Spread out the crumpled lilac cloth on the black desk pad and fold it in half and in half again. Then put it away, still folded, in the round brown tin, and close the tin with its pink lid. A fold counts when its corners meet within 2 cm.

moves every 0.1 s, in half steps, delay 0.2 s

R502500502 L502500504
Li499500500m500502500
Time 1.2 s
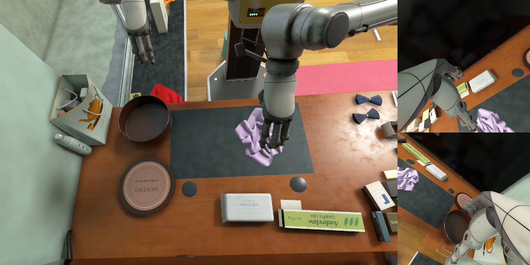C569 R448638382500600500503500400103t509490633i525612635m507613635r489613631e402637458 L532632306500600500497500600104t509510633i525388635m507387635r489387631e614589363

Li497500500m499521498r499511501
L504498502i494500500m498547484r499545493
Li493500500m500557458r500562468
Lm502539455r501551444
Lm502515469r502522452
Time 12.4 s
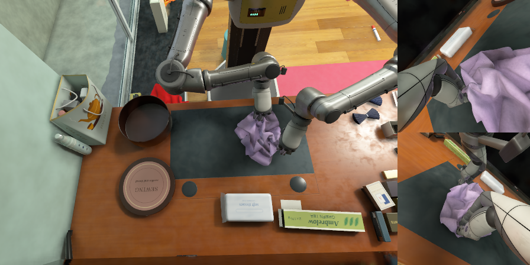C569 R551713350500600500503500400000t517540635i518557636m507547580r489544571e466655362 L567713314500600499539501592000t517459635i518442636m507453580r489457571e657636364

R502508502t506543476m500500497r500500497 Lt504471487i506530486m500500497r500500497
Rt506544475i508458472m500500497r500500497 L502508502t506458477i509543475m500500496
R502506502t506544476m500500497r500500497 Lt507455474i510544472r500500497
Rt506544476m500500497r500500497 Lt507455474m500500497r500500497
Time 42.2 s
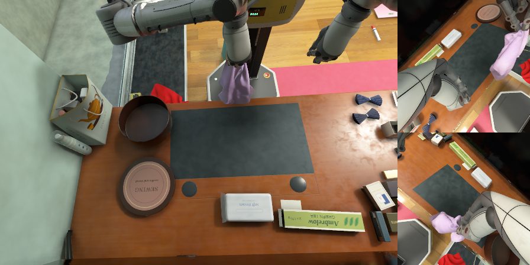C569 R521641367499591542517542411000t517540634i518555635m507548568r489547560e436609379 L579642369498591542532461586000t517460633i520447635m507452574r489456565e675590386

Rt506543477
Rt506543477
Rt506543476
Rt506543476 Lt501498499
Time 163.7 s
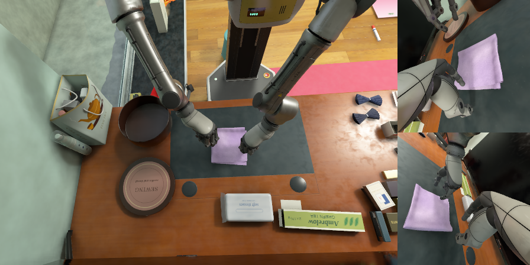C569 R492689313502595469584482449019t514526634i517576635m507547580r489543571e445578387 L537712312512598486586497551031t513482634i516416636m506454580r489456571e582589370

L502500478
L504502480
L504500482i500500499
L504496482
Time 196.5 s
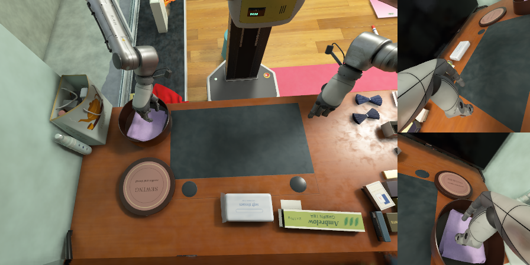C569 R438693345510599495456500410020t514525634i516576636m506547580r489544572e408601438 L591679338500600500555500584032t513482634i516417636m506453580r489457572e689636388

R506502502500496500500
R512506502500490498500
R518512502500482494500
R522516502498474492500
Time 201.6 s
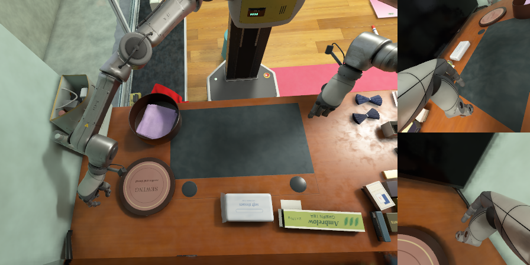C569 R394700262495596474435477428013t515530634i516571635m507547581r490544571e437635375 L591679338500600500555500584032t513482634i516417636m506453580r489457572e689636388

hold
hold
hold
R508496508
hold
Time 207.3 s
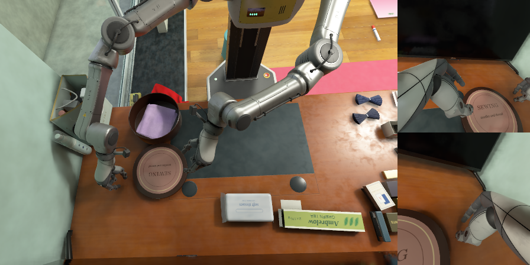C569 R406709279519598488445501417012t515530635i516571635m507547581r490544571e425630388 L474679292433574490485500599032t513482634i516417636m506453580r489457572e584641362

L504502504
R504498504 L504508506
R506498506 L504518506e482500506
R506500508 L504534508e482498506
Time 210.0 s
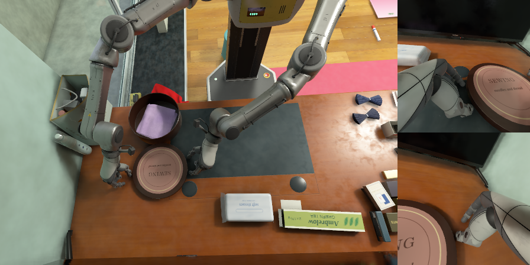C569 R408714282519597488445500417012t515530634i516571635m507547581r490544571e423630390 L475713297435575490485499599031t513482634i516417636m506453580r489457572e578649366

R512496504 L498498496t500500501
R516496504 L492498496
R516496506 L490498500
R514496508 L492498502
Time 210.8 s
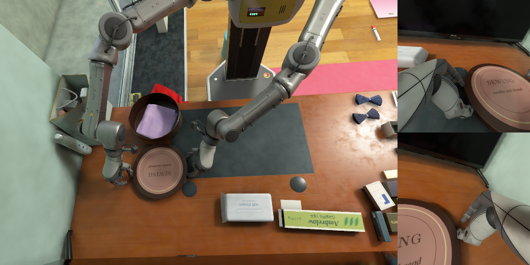C569 R411713283518598488445500417004t517538632i516571635m507547581r490544571e423628390 L473713295435576491485500599034t513485634i516417636m506453580r489457572e574650368

Rt497485503 Lt501495500
R516500502t497483503 L492500506t501494500
Rt497481503 Lt500495500i501504500r500500499
Rt496480503 Lt501488499i502510499m500500498r500500497
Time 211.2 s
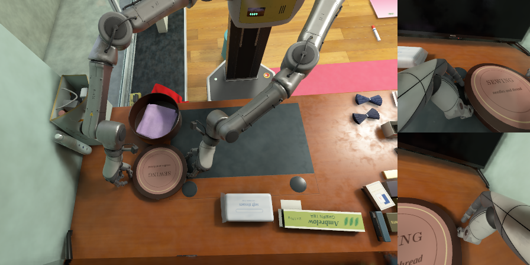C569 R411713283518598488445500416003t517539632i516571635m507547581r490544571e423628390 L472713294436576491486500599035t513485634i516416635m506453580r489457572e574650368

Rt496478503 Lt501480497i502518497m500500496r500500497
Rt496477503 Lt502476496i503521496r500500497
Rt496477503 Lt502478497i503518497m500500497r500500497
Rt496476502 Lt501482498i502511499m500500497r500500497
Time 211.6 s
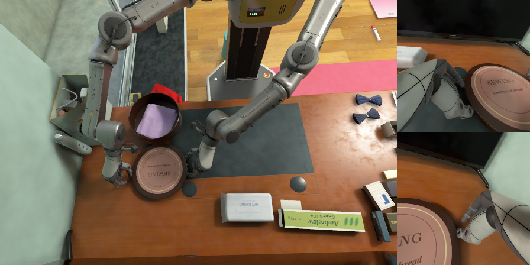C569 R410713283518598488446500416006t516537633i516571635m507547581r490544571e423628390 L472713294436576491486500599033t513485634i516421635m506453577r489457569e573650368

R520502500t496476502 L490498508t501488499i501504500m500500497r500500497
R518500500 L492496508t501490499i501501500m500500497r500499497
R518496500t496476501 L492492508t501492499i501499500m500500497r500499497
R518490500 L492484506t501493499i501498500r500499499
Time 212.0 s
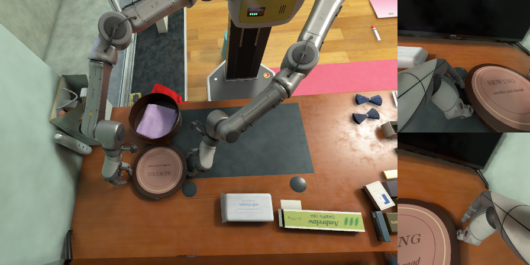C569 R410712283518598488446500416010t516532634i516571635m507547581r490544571e423628390 L473713294436576491485500599030t513484634i516423635m506453572r489456564e574650368

R518482500t496478501 L492474504t501495500i501498500m500500501r500499501
R520474498 L492466504i500497500m500500503r500500503
R520464498 L492458504t501495500m500500504
R518458500 L494452504m500500504r500501503
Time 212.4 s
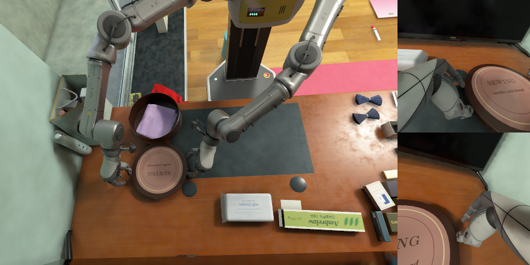C569 R410710282518598488446500416013t515529634i516571635m507547581r490544571e423627390 L473710294436576491486500599032t513485634i517421635m506453571r489455564e575649367

R518454504 L494448506t501491500i500500501
R518450508500504498500 L494446508t501487499i500505500m501500500r500500501
R518452514t497482501 L494448512500500502500t502484499i501508499m500500497r500499497
R518456522500504500500 L494450516t501486499i501506499
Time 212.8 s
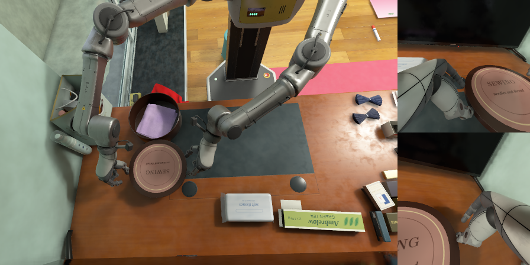C569 R411700282518598488446499416014t515528634i516571635m507547581r490544571e422622392 L474701294436576491486500599035t512487634i516419635m507453576r489456567e578643365

R518464532502508500500t497483501 L494458522500502504500t501490499i501501500m500500497r500499497
R516472542502510498500 L492466526500506504500t500493499i500498500m500499497
R516480550500512498500 L492476528500508504500t500495499i500497500m500500499
R514488556500514498500t497484501 L492484532500510502500t500496500m500500502r500501501
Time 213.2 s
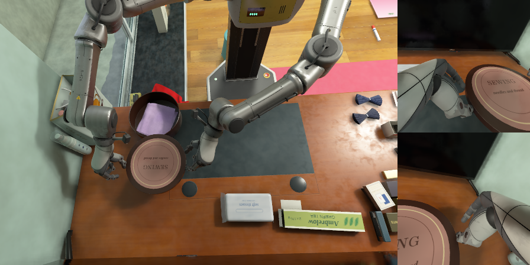C569 R411692288517598487442499418014t515528634i516571635m507547581r490544571e420613396 L474692297436576493490501599029t513483634i516423635m507453572r489455564e583637362

R514492560502514498500 L490490534500512502500i500498500m500501503r500501503
R514496564502516498500t497485501 L490494532502512504500t501495500i500498500m500500503r500501503
R514498566502516498500 L490496534502512504500m500500503r500500503
R514498566502516498500t498486501 L490496534500512502500t501491500i500500501r500500502
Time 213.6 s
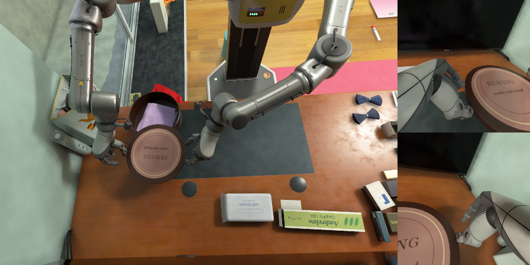C569 R410689299516598485435499424014t515528634i516571635m507547581r490544571e416606406 L474690303435576499500501600034t512487634i516420635m507453574r489456566e588636360

R514498562502516498500 L488496532500512502500t502487499i501505500r501500500
R514500556500514498500 L488496530500510504500t502482498i501510499m500500497r500500497
R516500548500512500500t498486501 L488496526502508504500t502483498
R516498538502510500500t498486501 L488498524502508502500t501488499i501504499m500500497r500500497
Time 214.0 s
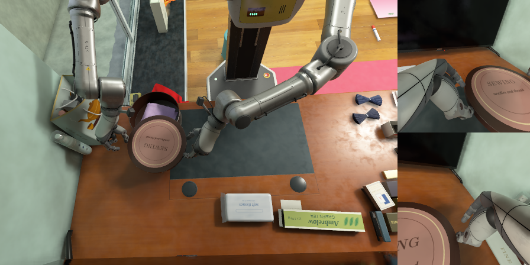C569 R410689313514598483426499432014t515529634i516571635m507547581r490544571e413603417 L474689309436576506511501599033t513486634i516421635m507453576r490456567e591637359

R516498528502508498500 L488496520t500493500i500499500m500500497r500499497
R516498518500506498500t498486502 L488496516500502504500t500495500i500498500m500499498r500499498
R516498510 L490496514t500496500i500497501m500499500r500499500
Rt498486502 Lt500496500i500497501m500500502r500500502
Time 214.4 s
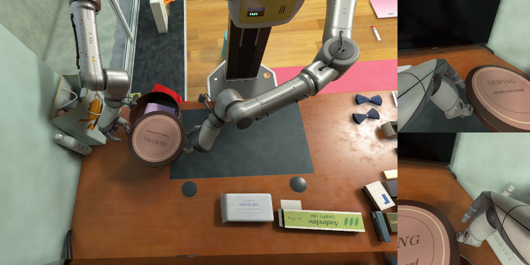C569 R410689321513598483422499437013t515530634i516571635m507547581r490544571e411602423 L474689312436576511517500599028t513482634i516423635m507453571r489455563e593637359

R514498500 Li500497500m500501503r500501503
Lt500496500m500501503r500501503
Rt498485501 Li500498500m500500503r500501503
R514498502 L490496508m500500503r500501503
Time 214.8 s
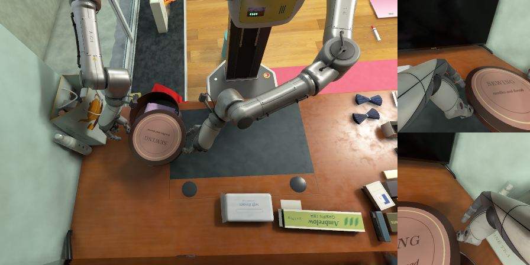C569 R410689322513598483422499438012t515530635i516571635m507547581r490544571e411602424 L473690313436576511518501598033t513485634i516420635m507453573r489455565e594638359

R514498506500502500500 L490496510500500502500
R512496514498504500500t498485500 L488498516500500504500t501492499i500501500
R510496520498506500500 L488498520500500504500t501488499i500505500m500500499r500499499
R510496530498506500500 L486498526500502504500t501484498i501508499m500500497r500500497
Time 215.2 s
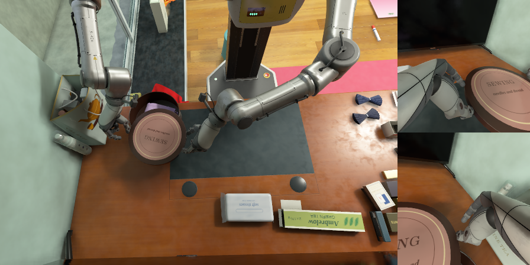C569 R410689323512598483421499438012t515530635i516571635m507547581r490544571e410602425 L473690313436576512519501598035t512487634i516418635m507453577r489457568e594638359

R510496538498506502500 L484498528500504506500t501485499m500500497r500500497
R510496544498508502500 L482500534498506506500t501489499i501502499m500500497r500500497
R510494546498510502500 L482500538498506506500t500494499i500498500m500500497r500499497
R510494548498510504500t497484502 L480500538500506508500t500496500i500497501m500499498
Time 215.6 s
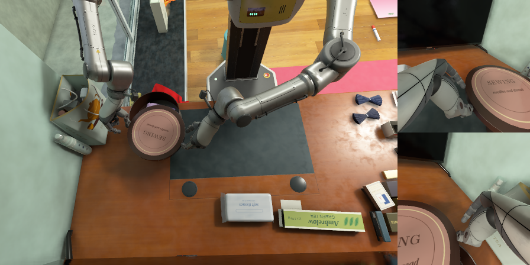C569 R409689331510598480418497443011t515531634i516571635m507547581r490544571e409601433 L472690318435575514524502597027t513481634i517424635m507453573r489456565e595639359

R510496548498510504500 L480502538500506508500t500497500i500497501m500499500r500499501
R510496548498510502500 L480502538498506506500t500497500i500497500m500500502r500500502
R510496550498510502500 L480500538498506506500m500501503r500501503
R510496548498510504500 L480498538500506506500t501495500i500498500m500501503r500501503
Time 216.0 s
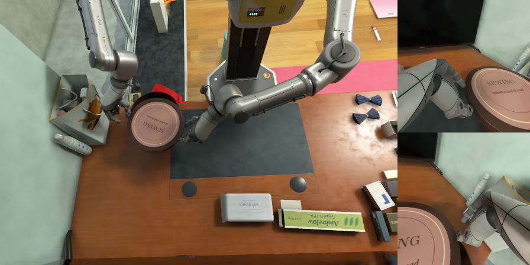C569 R408688341506597478415494448012t515531634i516571635m507547581r490544571e408602440 L470691324434573517529504596032t513484634i516421635m507452572r489455564e595640359

R510496544498508504500 L480498536500506506500t501495500m500500503
R510498540498508502500 L482500532500506506500r500500502
R510498532 L484500530500504506500t501492499i500501500
R510498524500504500500 L486498524500502506500t501488499i500505500m500500499r500500499
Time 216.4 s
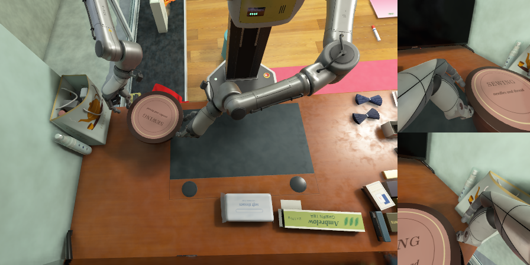C569 R407687351502597476412490453012t515530634i516571635m507547581r490544571e407602449 L468692330434572520535507593035t512487634i516419635m507453576r489456567e596641359

R510500516500504500500 L486496518t501483498i501509499m500500497r500500497
R512500508 L488496514t501483498i501509498m500500497
R512500502500502500500 L490496512t501488499i501503499m500500497r500500497
L490496512t500493499i500499500m500500497r500499497
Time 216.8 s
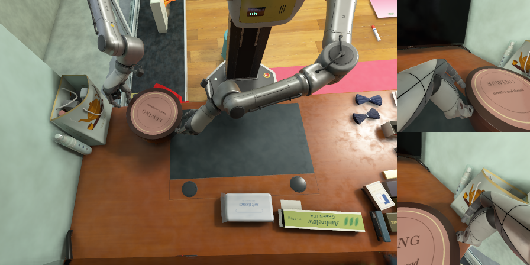C569 R407687356500597476411489456012t515530634i516571635m507547581r490544571e408602454 L467692333433571521538508592029t513483634i516424635m507453574r489456566e596643359

Lt500495500i500497501
Lt500497500i500496501r500499500
R514500498t497484501 L490498510t500498500i500496501m500500502r500500502
R514504500 L490500510500498504500i500497500m500500504r500501503
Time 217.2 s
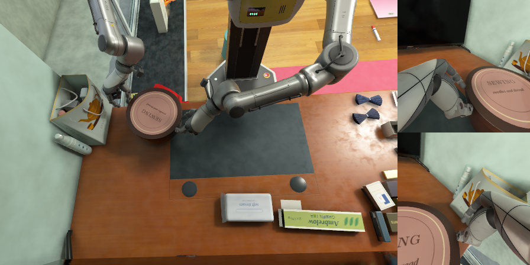C569 R407687356500597476411489456012t515530634i516571635m507547581r490544571e408602455 L466692333433571522538508592030t513483634i516422635m507453571r489455563e596643359

R514510500498500498500 L492504510m500500504r500501503
R514514500496500500500 L492510510500498502500t501495500i500498500m500500503r500501503
R512514502 L490510512m500500502
R506510504 L484506514500496504500t501494500i500499500m500500502r500500502
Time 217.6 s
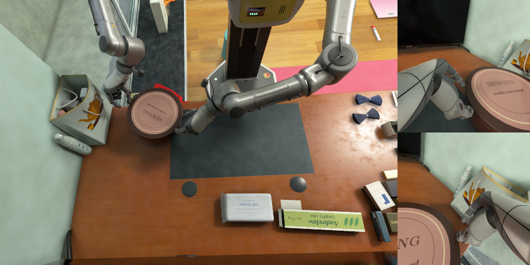C569 R407688356500597476411489456013t515530634i516571635m507547581r490544571e408602454 L467693333433571521538509592034t513486634i516419635m507453575r489456566e596643359

R502506504e498508500 L480500514t501489500i500503500m500500501r500500501
R498502506498500498500e500508502 L478496514t502484499i501508499m500500498r500499498
R498500504t497485502e500502502 L476496514500498502500t502479497i502513498m500500497r500500497
R500502504 L478494514t501483498i501508499m500500497r500500497
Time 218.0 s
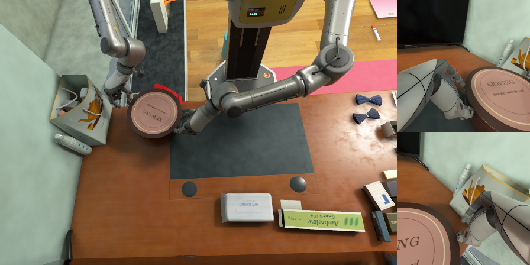C569 R406690357499597475411488456013t515530634i516571635m507547581r490544571e408603455 L465695334433571521538509592035t512487634i516420635m507453577r489456568e595645359

R504504502498502496500 L480494514500496500500t501489499i501503500m500500497r500500497
R506508500498502494500 L484494512500496498500t500493499i501500500m500500497r500499497
R510512498498500494500 L486494512500498498500t500495499i500498500m500500497
R512512498496500494500t497484501 L488496512498498498500t500497500i500497500m500499499r500499500
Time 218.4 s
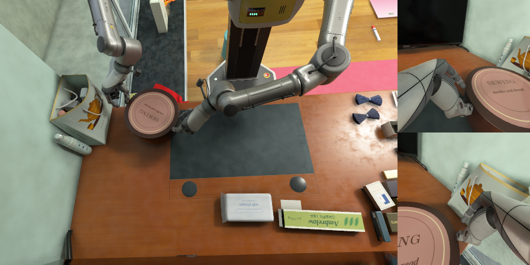C569 R403691358501597474411489457011t515531635i516571635m507547581r490544571e408603457 L463695335434572520538509592027t513481634i517424635m507453573r489456564e592645360

R512512498496500494500 L490496510498498498500t500498500i500497500m500500502r500500502
R512512498498500494500 L490496510500498498500t500497500i500497500m500500503r500500503
R512510498498502494500t497483501 L490496510500498498500m500500504r500501503
R512506498 Lt501496500i500498501m500500503r500501503
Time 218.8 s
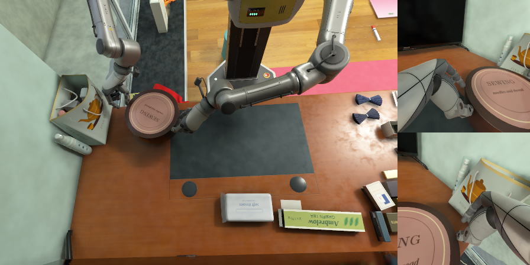C569 R403694358504596472410492456012t515531635i516571635m507547581r490544571e408603457 L462695335436575519539510592031t513484634i516421635m507453572r489455564e590643360

R512502498498500496500 L490494510500496500500m500500503
Lr500500502
Li500499500m500500502
Rt497484500
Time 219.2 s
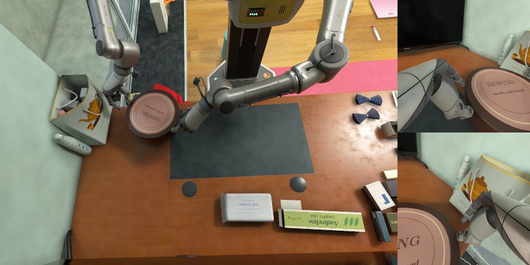C569 R403695358507596472410494457012t515530635i516571635m507547581r490544571e408603457 L462695335438577518539509592035t512487634i516418636m507453577r489456568e589642360

Lt501492500i500501500
R510498500 L494498508t501487499i500506499m500500498r500500498
R504498502t497483501 L500496506t502483498i501509498m500500497r500500497
R502492502 L504490504t501485499i501507499m500500497
R500480504t498487501 L506478502t500501500i500493501m500500502r500501505
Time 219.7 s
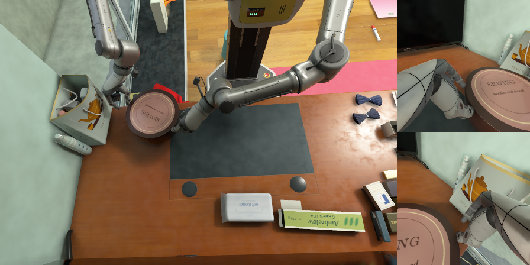C569 R402695359507596472410494457014t515528634i516571635m507547581r490544571e408603457 L463695335438576518539509592031t513484634i516422635m507453576r489456567e589642360

R502474502t499492501 L500472504500498500500t499507501m500499504
R506482500t499497501 L496480506500498498500t498508501m500500505
Rt500501501
R506498500t500502501
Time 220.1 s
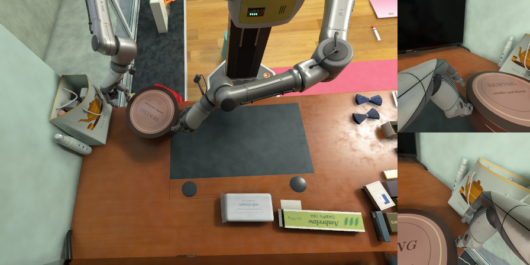C569 R402692359507596471410494457023t513519635i516571635m507547581r490544571e408603460 L463691335438577518538509592031t513482634i517418635m507452578r489457571e591640360

Rt500502500 Lt500500499
R502498502t500502500 L504498504500500500500t501498499
Rt500503500
Rt501504499 Lt501498500
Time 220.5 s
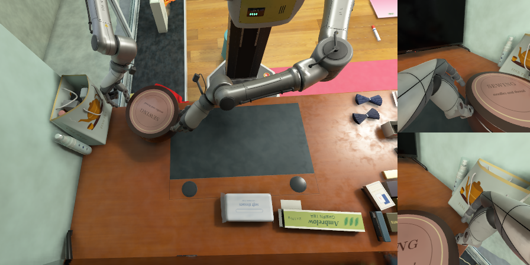C569 R402691359507596471410494457018t514524635i516571635m507547581r490544571e408603460 L463691335439577518538509592034t513485634i517417635m507453580r489457572e590639360

Rt501505499
hold
R504498502 L500498504
R510498500 L494496506500500496500
R518498496 L486496508500500488500
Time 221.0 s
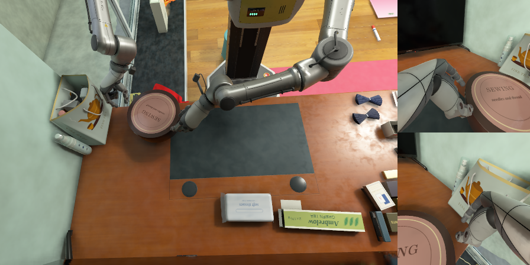C569 R402691359507596471410494457013t515529634i516571635m507547581r490544571e408603460 L463691335439577518538509592032t513483634i517417635m507453580r489457572e590639360

R528498492 L474498512500498480500
R534500490 L466498514500498474500e414464530
R532506490e498500468 L470504514500498476500e418470532
R526510492500500502500 L480508512500498484500e436486528
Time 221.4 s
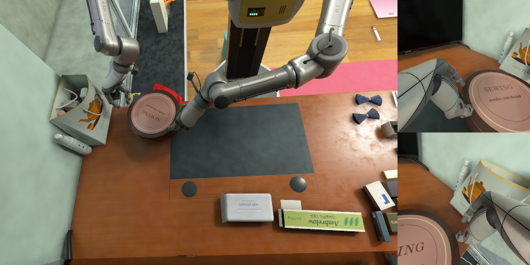C569 R406691357507596471410494457013t515529634i516571635m507547581r490544571e408602456 L459691337448583518538504592032t513482634i517417635m507453580r489457572e579633363

R516510496 L490510508
R506506500 L500506504500500498500
hold
R502504502
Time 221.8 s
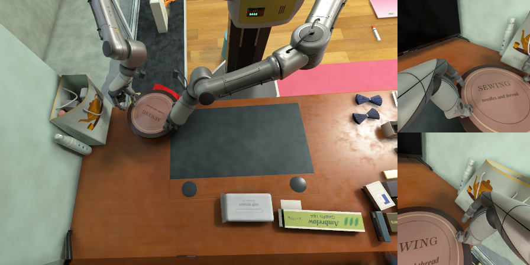C569 R410693355506596471410493457012t515530634i516571635m507547581r490544571e407603453 L455693338456588518538500593032t513482634i517417635m507453580r489457572e572630366

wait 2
R500506502 L500502502
R500510500 L498506502
R502512500t500498500 L496512504
R502512500 L496514504t500499501
